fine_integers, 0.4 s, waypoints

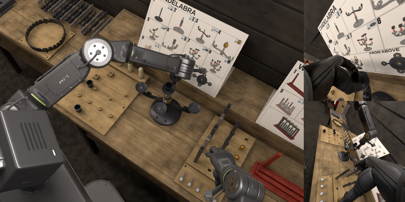R 472 -228 323, 0 0 -100, 44 90 0, 81, tips 13 -10 103, 18 89 104, 3 89 105, -11 90 102, -24 88 86. L 657 164 205, 0 0 -100, -44 -90 0, 27, tips 12 -19 104, 20 -58 105, 5 -59 105, -9 -34 55, -18 -33 50. Base. Camera 188 -290 1190, 28 37 -89, 80 -59 1
47180,-22758,32345,-7111,-30578,-27,8060,1255,-1028,10332,1773,8899,10427,333,8949,10526,-1053,8992,10217,-2365,8785,8575,65709,16405,20456,30573,-7135,-64,2652,1237,-1946,10422,1991,-5820,10521,534,-5896,10481,-851,-3381,5531,-1829,-3300,4968,0,0,0

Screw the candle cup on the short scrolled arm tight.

47145,-22640,32389,-7107,-30582,-20,8060,1253,-1026,10332,1776,8898,10428,330,8947,10526,-1056,8989,10218,-2367,8783,8577,65682,16426,20432,30247,-8579,-92,682,1558,-5103,9175,1802,-4209,9976,446,-4268,9849,-851,-3381,5231,-1672,-3303,4621,5,1,-2
